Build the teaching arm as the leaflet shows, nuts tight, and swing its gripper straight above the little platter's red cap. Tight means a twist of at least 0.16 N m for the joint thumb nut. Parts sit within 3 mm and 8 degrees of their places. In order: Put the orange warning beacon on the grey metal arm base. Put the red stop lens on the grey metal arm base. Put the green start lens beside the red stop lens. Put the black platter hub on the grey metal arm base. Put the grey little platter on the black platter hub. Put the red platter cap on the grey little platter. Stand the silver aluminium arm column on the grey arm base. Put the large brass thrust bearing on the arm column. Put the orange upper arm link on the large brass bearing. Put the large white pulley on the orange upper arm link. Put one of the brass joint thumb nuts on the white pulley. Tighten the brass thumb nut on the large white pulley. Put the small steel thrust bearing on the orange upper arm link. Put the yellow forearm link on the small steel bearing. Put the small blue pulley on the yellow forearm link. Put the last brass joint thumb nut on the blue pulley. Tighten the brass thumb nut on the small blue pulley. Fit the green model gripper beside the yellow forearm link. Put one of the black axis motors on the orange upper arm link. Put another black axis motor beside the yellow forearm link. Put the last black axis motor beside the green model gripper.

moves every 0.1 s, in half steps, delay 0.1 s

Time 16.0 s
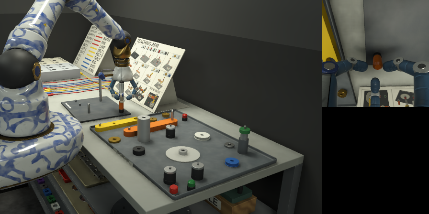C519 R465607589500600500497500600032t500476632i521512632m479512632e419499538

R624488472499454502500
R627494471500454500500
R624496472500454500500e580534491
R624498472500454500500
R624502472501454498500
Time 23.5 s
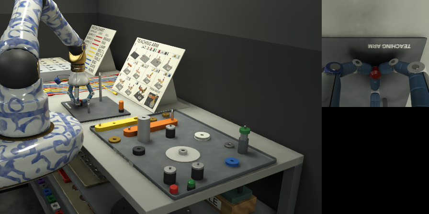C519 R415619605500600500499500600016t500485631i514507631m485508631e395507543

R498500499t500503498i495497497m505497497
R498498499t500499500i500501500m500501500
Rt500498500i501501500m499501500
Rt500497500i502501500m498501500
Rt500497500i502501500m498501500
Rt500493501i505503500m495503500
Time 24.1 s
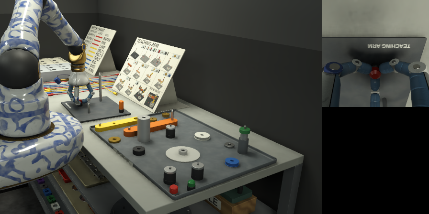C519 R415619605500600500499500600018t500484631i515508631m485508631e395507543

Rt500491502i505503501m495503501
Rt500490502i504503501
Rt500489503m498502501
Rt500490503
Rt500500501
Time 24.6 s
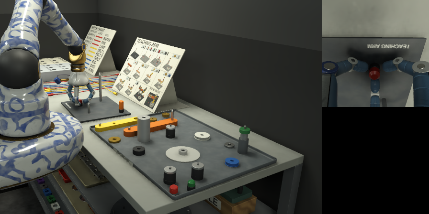C519 R414618605500600500499500600033t500474632i521511632m479511632e394507543

R502490501t500503499
R503474499t500504499
R504454493500502500500
R509438487t500501500
R527434462498504499500
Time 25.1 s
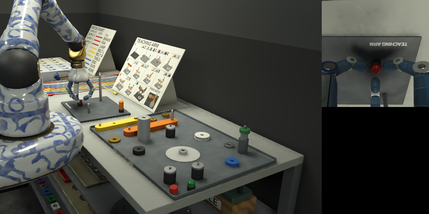C519 R415615605500600500500500600033t500475632i521512632m479512632e395504541

R548440433498508499500e511438451
R561454413500510500500e516438445
R567472402499510502500e524444447
R571488400497510501500
R573494399498510499500
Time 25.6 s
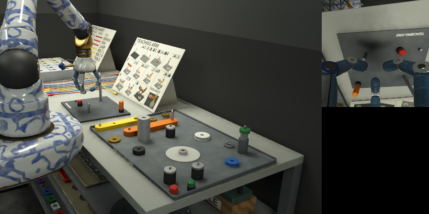C519 R425600590500600501506499600033t500475632i521512632m479512632e399488528

R573498399498510499500
R571498400498510499500
R572498398498510499500
R572498398498510499500e531480464
R573498399497510501500
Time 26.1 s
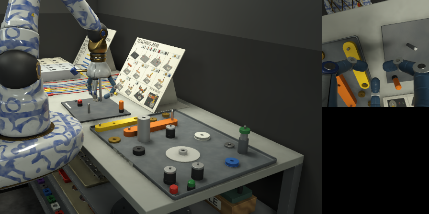C519 R446598560500600501516499599033t500475632i521512632m479512632e409478515

R573498399497510501500
R573498399498508499500
R572496398498508499500
R572496398498510499500
R571498400498510499500e532498483
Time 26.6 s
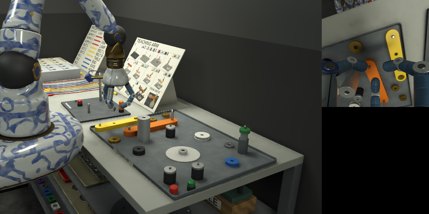C519 R465598532499600501524499597033t500475632i521512632m479512632e419474505

R572498398496510498500
R573498399496510498500
R573498399498510499500
R572498400498510499500
R571498400498510499500
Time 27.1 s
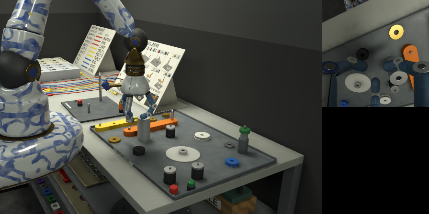C519 R484597505499600501532500595033t500475632i521512632m479512632e430474500

R571498400498508499500e557518492
R571496400498508499500e558522493
R571496400498510499500
R571500400498510499500
R570502401499510497500
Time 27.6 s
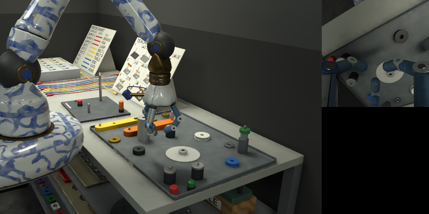C519 R501596481499600501540500592033t500475632i521512632m479512632e446479496

R570510401499510497500
R567520402498510499500e576548469
R556538421498508499500e570552472
R540550442499506497500e559548475
R523548467499504497500
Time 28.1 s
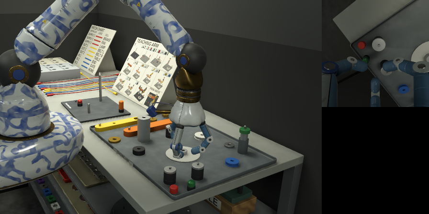C519 R519600454499600500548501588033t500475632i521512632m479512632e465491488

R511538488
R503522499
R499508502
hold
hold
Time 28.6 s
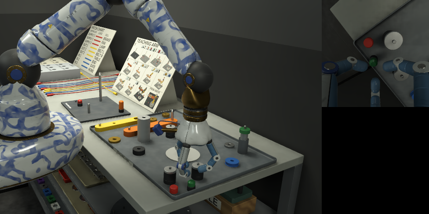C519 R523609448499600500550500587033t500475632i521512632m479512632e472496485

hold
R502512496
R504526493
R504534493
R502532496
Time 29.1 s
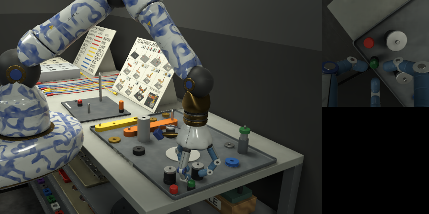C519 R524612447500600500550500587033t500475632i521512632m479512632e473498484

R501524498
R500518500t500503500i498499500m502499500
R500512500t500508500i493496500m507496500
R500506500t500512500i490494500m510494500
Rt500510500i491495500m509494500
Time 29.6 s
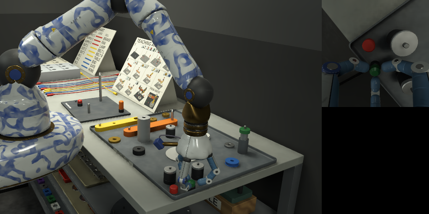C519 R524619447500600500550500587024t500481633i517510633m483510633e476501483

Rt500502498i495497497m505497497
Rt500505494i489494491m510494491
R500502500t500511490i483490484m517491484
R498498499m517491486
R498484499
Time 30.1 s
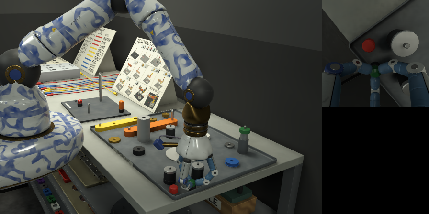C519 R524619447500600500550500587015t500485631i513507632m487507632e476501483

R498468504
R494450511
R484434521500498500500e462462520
R467430548502494501500e443448533
R448440574500492500500
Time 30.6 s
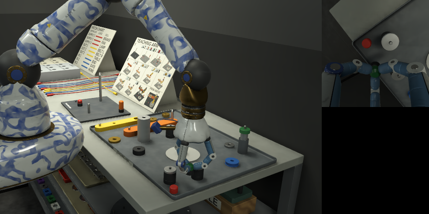C519 R522607450500600500549500587015t500485631i513507632m487507632e470495486

R437458591499492502500
R432478600501492503500
R430492603501492503500
R428498602499492502500e432472533
R427498604500492500500e433476532
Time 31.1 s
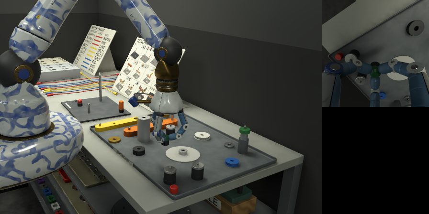C519 R506599473500600500543500590015t500485631i513507632m487507632e450481495

R429498605502492501500e435478524
R430500603501492503500
R431500601501492503500
R428500602502492501500
R429500600502492501500
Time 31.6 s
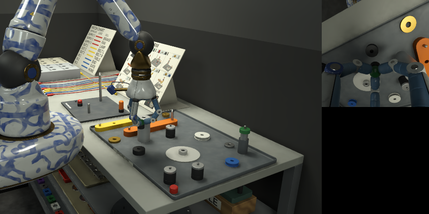C519 R485599504500600500535500594015t500485631i513507631m487507632e433475501

R431500601501492503500
R431498601501492503500e454502523
R430498603502492501500e452504526
R428500602502492501500
R429500600502492501500
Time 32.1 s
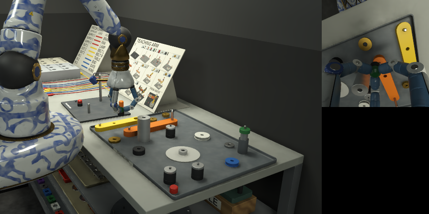C519 R467598531500600499528501596015t500485631i513507631m487507632e419475507

R430498603502492501500
R430498603502492501500
R428500602502492501500
R431500601502492501500e460524540
R430500603502492501500
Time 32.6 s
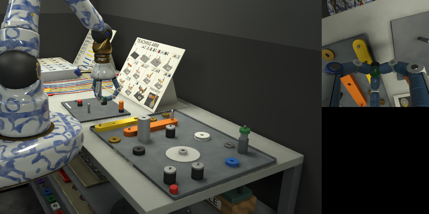C519 R448598559500600499521501598015t500485631i513507632m487507632e409478515

R429500605502492501500
R431498601502492501500
R431498601502492501500
R430500603502492501500e466544545
R430502603502492501500e468550546
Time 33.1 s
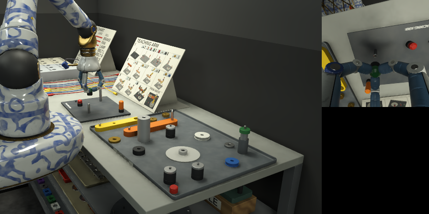C519 R429598587500600499514501599015t500485631i513507632m487507632e399487527

R430506603502490501500e474556547
R432516600502490501500e479566550
R437530595502492501500e485574553
R450544575504494502500e491570545
R470552552504494502500
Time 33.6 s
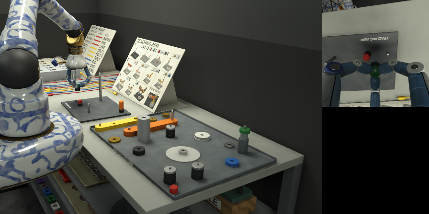C519 R410603613500600498506502600015t500485631i513507632m487507632e392504541

R485546528
R496534511
R503518504
R504506500
hold
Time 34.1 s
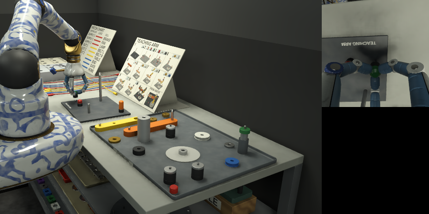C519 R407612618500600499504501600015t500485631i513507631m487507632e392515547

hold
R500500500
hold
R500502500501500498500
R500506500499500497500
R498510499
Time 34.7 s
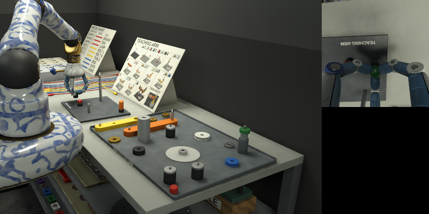C519 R407612618500600500504500600015t500485631i513507631m487507632e392515547

R500510500
R500510500
R500512500
R500512500
R501510498
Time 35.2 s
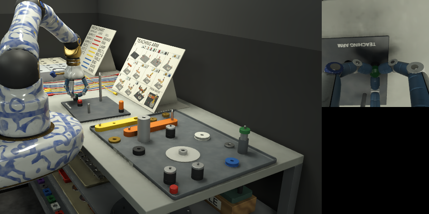C519 R407615618501600499504501600015t500485631i513507631m487507632e392517547

R500510500
R500512500
R500510500t500510493i484490486m517492486
R500514500
R500518500
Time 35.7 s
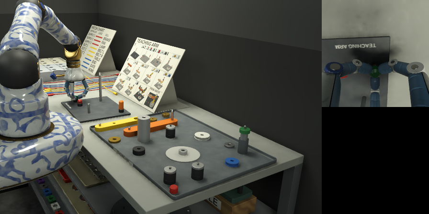C519 R407617618501600499504501600015t500484631i513507631m486507631e392518548

hold
R500516500498500499500
hold
Rt500512494i483492488m516492488
hold
R498510499
R500504500t500511494i485492489m515492489
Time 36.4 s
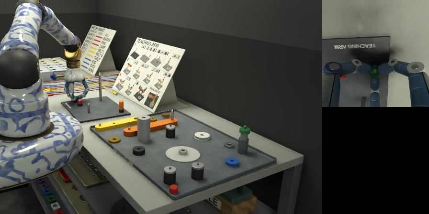C519 R407618618501600499504501600015t500484630i514507630m486507630e392518548

R500500500t500505498i493496496m507496496
R500498500t500499500i500499500m501500500
Ri501500500m499500500
Rt500498500i501501500m499501500
Rt500498499i502501499m498501499
Rt500496500i503502500m497502500
Rt500494501i505504501m494504501
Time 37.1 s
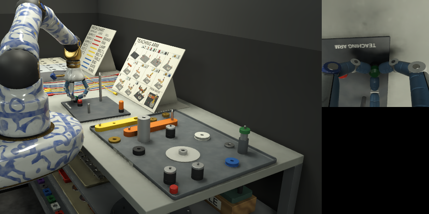C519 R407618618501600499504501600019t500481631i515507631m484507631e392518548

Rt500496501m495504501
Rt500498501i503503501m497503501
R501498498t500499501i502502501
R501488498
R501474498
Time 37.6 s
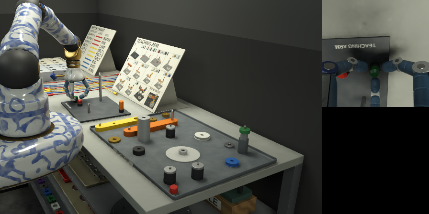C519 R407618618501600499504501600031t500476632i520511632m479512632e392518548

R511466483t500494500i506503500m495503500
R526468460t500492501i507504501m493505501
R546472432500498500500e506434464
R559476412m496502501e512428457
R565480401500498500500i502501500e521428452
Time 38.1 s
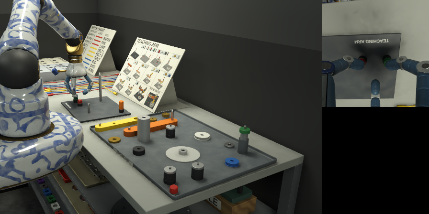C519 R413610610501600500503500600046t500468633i526515633m474516633e392507543

R568484396e528434454
R571486395497498501500e532442454
R570486397497496501500e536448456
R569486399e537454454
R568486396498498499500e537456452
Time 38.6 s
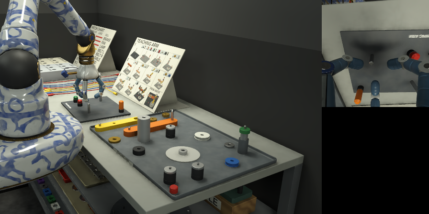C519 R431606583500600501501499600049t500467633i528516633m472516633e400489529

R571486395497498501500e539462453
R569486399497496501500
R570486397
R570486397498498499500
R570486397
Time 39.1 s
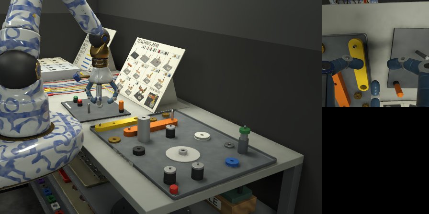C519 R449602555500600501498499600049t500467633i528516633m472516633e411478515

R570486397498498499500
R570486397497496501500e530486462
R572486398
R573488396496498498500
R571492395498498499500
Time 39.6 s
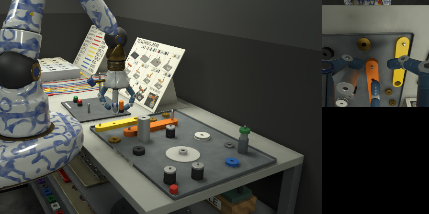C519 R467598527499600501496499600049t500467633i528516633m472516633e421473503

R567508398498496499500
R568526400
R555544420497498501500
R537558449
R519556474e554530522
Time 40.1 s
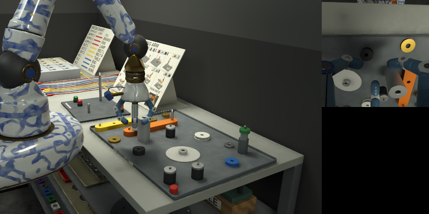C519 R482601503499600501493499600049t500467633i528516633m472516633e435475499

R508540489499500497500e533522518
R502522496
hold
hold
R500512500
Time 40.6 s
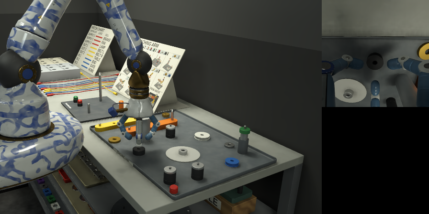C519 R486612498500600500493500600049t500467633i528516633m472516633e443480502

R500526500
R503534499
R501534498
R500526500
R500516500t500503499i497499499m502499499
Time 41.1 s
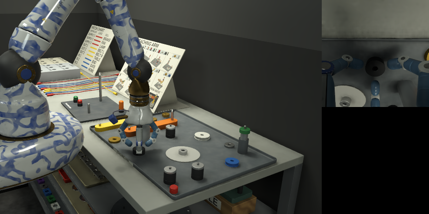C519 R486619498500600500493500600049t500467633i528516633m472516633e449484503

R500510500t500508499i492496499m507496499
R500506500t500511500i490494500m510495500
R500504500i494497500m505498500
Rt500501499i500500499m501500499
Rt500504497i496497497m505497496
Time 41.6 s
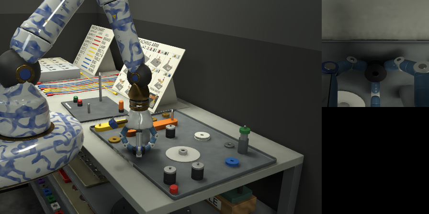C519 R486621498500600500493500600036t500475634i522513633m477513634e452485503

Rt500507496i491494495m510494494
R500498500t500509496i489493494m511493494
R500484500t500508496
R500466500
R496444503
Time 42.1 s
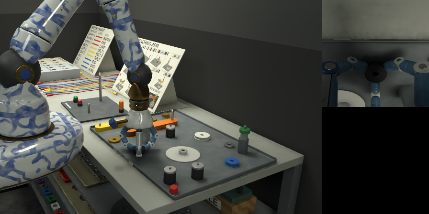C519 R486620498500600500493500600034t500476632i522513632m478513632e451484503

R493428510
R477420533
R459420562499502502500
R442444585
R433470598500502500500e435486510
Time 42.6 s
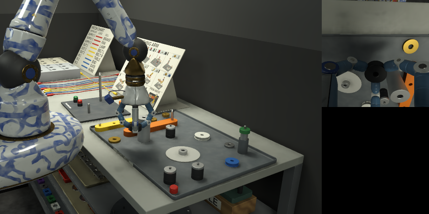C519 R483604503500600500493500600034t500476632i522513632m478513632e432475499

R429490605500504500500e446498523
R427500608
R428504607
R427504606501502503500
R427506604
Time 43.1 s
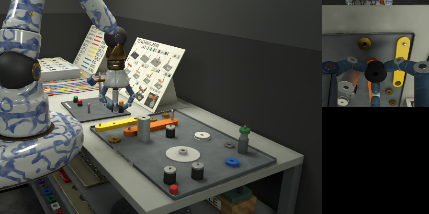C519 R463598533500600499495501600034t500476632i522513632m478513632e418474505

R427506608502502501500e460520544
R428506607e456524547
R427506604502502501500
R427510606502502501500
R429514605502502501500
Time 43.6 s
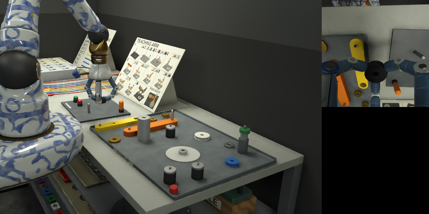C519 R446600558500600499497501600034t500476632i522513632m478513632e407480517

R438520589
R454524568
R470526543
R485524524e490520522
R495516509502502501500i489495495m510493495
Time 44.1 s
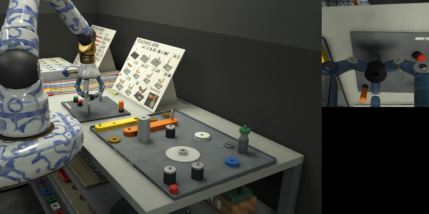C519 R430605582500600499498501600034t500476632i522513632m478513632e401489529

hold
R500500500502500501500
hold
hold
R501502498
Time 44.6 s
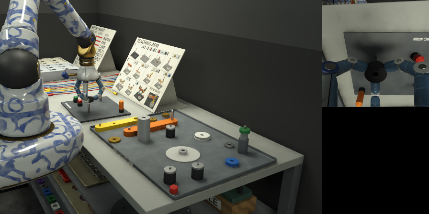C519 R429607583500600499499501600034t500476632i521513632m477513632e400490531

R501506498499500502500
R499510497
R500512500
R500510500
R500510500
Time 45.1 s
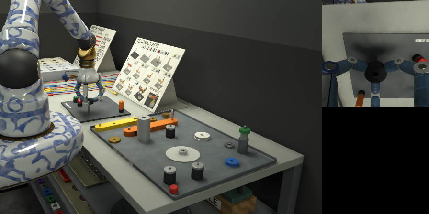C519 R429610583499600499499501600034t500476632i521513632m477513632e400491532

R500510500
R500512500
R500512500
R500510500
R500510500
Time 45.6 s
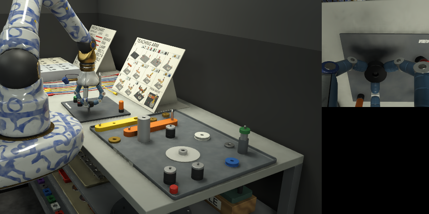C519 R429613583499600499499501600034t500476632i521513632m477513632e401493533

R500512500
R500512500i491494494
R500510500
R500510500
R502510501
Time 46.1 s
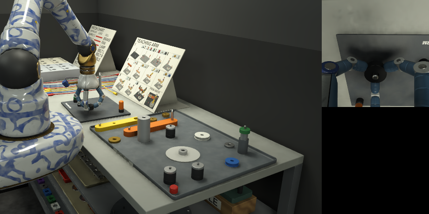C519 R429616583499600499499501600034t500476632i521513632m477513632e401494535

R500510500
R500512500
R500512500
R500510500
R500510500
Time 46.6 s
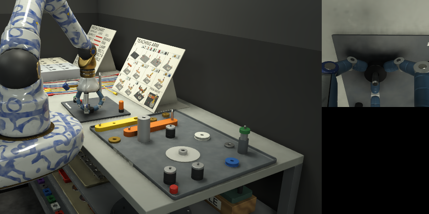C519 R429619583499600499499501600034t500475632i521513632m478513632e402496536

R500510500
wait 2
R500500500t500505498i495497498m506497498
R500498500t500501500i499500500m501499500
Rt500499500i501500500m499500500
R500498500t500498500i501500500m499500500
